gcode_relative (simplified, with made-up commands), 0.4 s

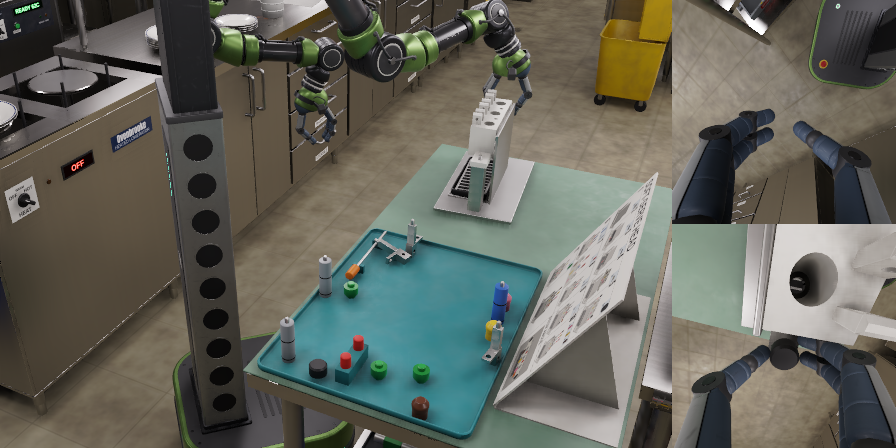R 651 -56 1057, -3 1 -100, -93 37 3, 31, tips 0 -24 146, 12 23 147, -12 24 146. L 250 227 911, 19 1 -98, -98 -4 -19, 20, tips 0 19 145, 12 -18 147, -12 -18 147. Base. Camera -266 -1610 1772, 25 82 -51, 96 -29 0

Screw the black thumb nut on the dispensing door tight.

T1 G91 G1 X0.0 Y0.0 Z0.0 A0.0 B0.0 C0.0 S22.1
T1 M100 (thumb) 0.0 0.3 0.1
T1 M100 (index) 0.0 -6.3 0.0
T1 M100 (middle) 0.0 -2.1 0.0
T2 G91 G1 X0.0 Y0.0 Z0.0 A0.0 B0.0 C0.0 S20.8
